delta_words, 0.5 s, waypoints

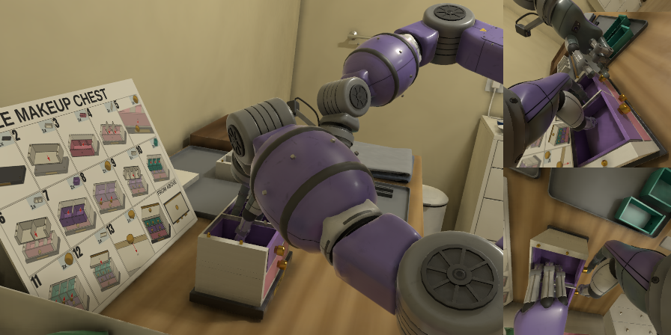R 97 318 723, -48 38 -80, 32 92 24, 16, tips 15 25 124, 14 70 125, 6 44 74, -10 41 65. L 20 340 708, -25 96 10, -29 2 -96, 30, tips 15 -25 125, 21 -70 126, 4 -69 125, -13 -70 122. Base. Camera 426, 3 32 95, 100 -9 0

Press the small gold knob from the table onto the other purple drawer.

R left 16 away 6 cw 1 tipleft 2 close 15t500500500i503490498m500500500r500500499 L right 1 down 14 near 1 tipnear 1 open 4t500500500i503492501m500500500r500500500
